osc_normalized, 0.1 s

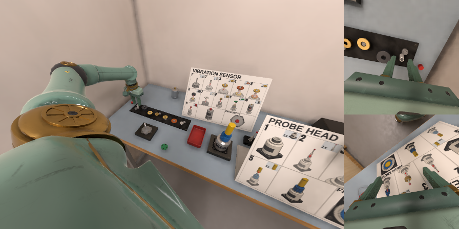R 547 -226 250, 0 0 -100, -5 100 0, 110. L 340 672 51, 0 1 -100, -39 92 1, 32. Base. Head 48 45. Camera 110 61 547, 47 53 -71, 74 -67 0

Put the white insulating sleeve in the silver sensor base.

[0.000, 0.000, 0.000, 0.000, 0.000, 0.000, -1.00, 0.000, -0.003, -0.034, 0.000, 0.000, 0.000, 0.42, 0.000, 0.000, 0.000, 0.000, 0.000]
